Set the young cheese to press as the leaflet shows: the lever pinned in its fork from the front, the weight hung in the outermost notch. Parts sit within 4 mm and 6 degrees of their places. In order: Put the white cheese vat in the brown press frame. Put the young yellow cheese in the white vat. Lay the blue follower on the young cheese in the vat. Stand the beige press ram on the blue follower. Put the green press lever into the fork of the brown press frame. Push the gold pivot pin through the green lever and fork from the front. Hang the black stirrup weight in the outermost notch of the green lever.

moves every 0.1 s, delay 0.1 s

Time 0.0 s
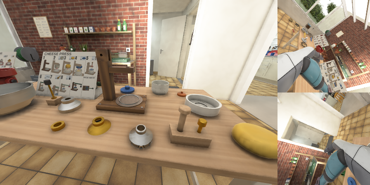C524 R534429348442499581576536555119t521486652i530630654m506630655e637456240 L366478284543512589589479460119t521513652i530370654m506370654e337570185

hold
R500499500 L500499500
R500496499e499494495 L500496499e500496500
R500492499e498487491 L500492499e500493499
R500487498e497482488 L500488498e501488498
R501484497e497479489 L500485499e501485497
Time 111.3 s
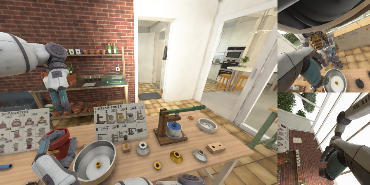C524 R426583320481497598432429484034t521531653i533585654m509585654e560641297 L414559344500600497440503580034t522469653i534414654m509414654e361503268

B499545499
B499545499
B499545499
B500544500
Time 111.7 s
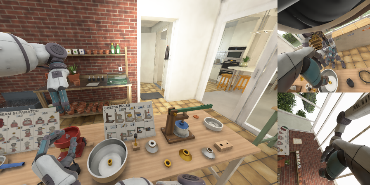C524 R426583320481497598432429484034t521531653i533585654m509585654e560641297 L414559344500600497440503580034t522469653i534414654m509414654e362503268

B500544500
B500544500
B499544499
B499544499
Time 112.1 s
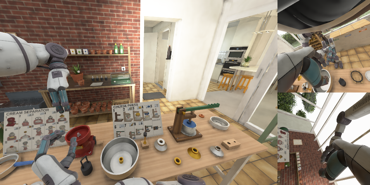C524 R426583320481497598432429484034t521531653i533585654m509585654e560641297 L414559344500600497440503580034t522469653i534414654m509414654e362503268

B500543499
B500542500
B500542500
B499542499
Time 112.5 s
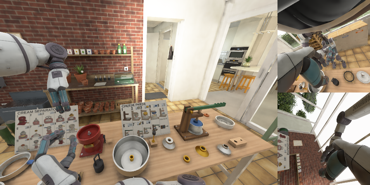C524 R426583320481497598432429484034t521531653i533585654m509585654e560641297 L414559344500600497440503580034t522469653i534414654m509414654e362503268

B499541499
B499540499
B500540500
B500539499
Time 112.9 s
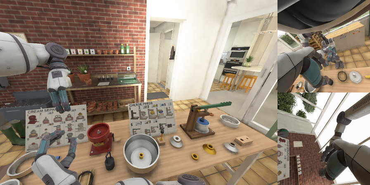C524 R426583320481497598432429484034t521531653i533585654m509585654e560642298 L414559344500600497440503580034t522469653i534414654m509414654e362503268

B500538500
B500538499
B500537500
B499536499
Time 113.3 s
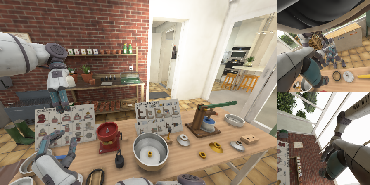C524 R426583320481497598432429484034t521531653i533585654m509585654e560641297 L414559344500600497440503580034t522469653i534414654m509414654e362503268

B499535500
B499534499
B500533500
B500532500
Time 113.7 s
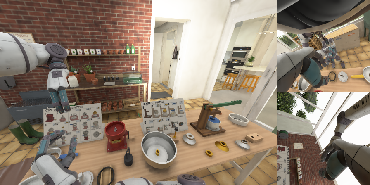C524 R426583320481497598432429484034t521531653i533585654m509585654e560642297 L414559344501600497440503580034t522469653i534414654m509414654e362503268

B500531500
B500530499
B500529499
B500528499
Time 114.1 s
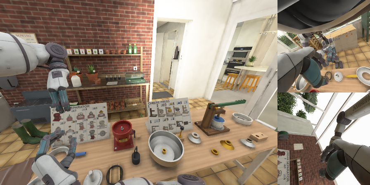C524 R426583320481497598432429484034t521531653i533585654m509585654e560641297 L414559344501600497440503580034t522469653i534414654m509414654e362503268

B499527500
B499526500
B500525500
B500523500
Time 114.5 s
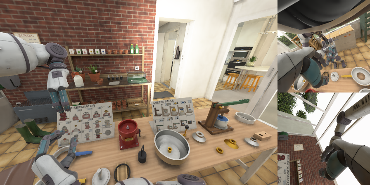C524 R426583320481497598432429484034t521531653i533585654m509585654e560642297 L414559344501600497440503580034t522469653i534414654m509414654e362503268

B500522500
B500521499
B500520499
B499518500
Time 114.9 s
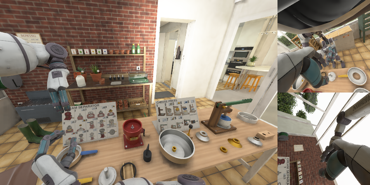C524 R426583320481497598432429484034t521531653i533585654m509585654e560641297 L414559344501600497440503580034t522469653i534414654m509414654e362503268

B499517500
B500515500
B500514500
B500513500
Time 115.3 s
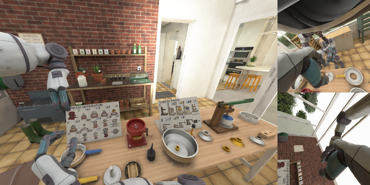C524 R426583320481497598432429484034t521531653i533585654m509585654e560641297 L414559344501600497440503580034t522469653i534414654m509414654e362503268

B500512500
B500510500
B500509500
B500507499
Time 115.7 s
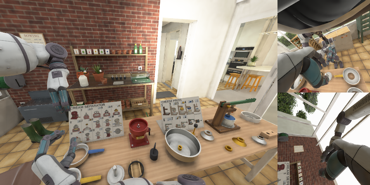C524 R426583320481497598432429484034t521531653i533585654m509585654e560641297 L414559344501600497440503580034t522469653i534414654m509414654e362503268

B500506499
B500504500
B500503500
hold
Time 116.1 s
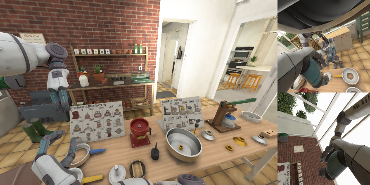C524 R426583320481497598432429484034t521531653i533585654m509585654e560641297 L414559344501600497440503580034t522469653i534414654m509414654e362503268

hold
R501500500500500501500
R506500502498502504500t500496500i500503500m500504500
R511500504496503508500t500492500i500507500m500507500
